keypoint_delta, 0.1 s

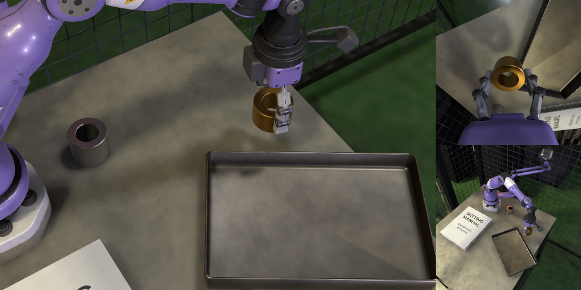R 91 753 622, 0 100 0, 31 0 -95, 56. Camera 843, 2 80 59, 100 -2 0

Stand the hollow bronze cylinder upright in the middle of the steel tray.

R523498450511501486489501509
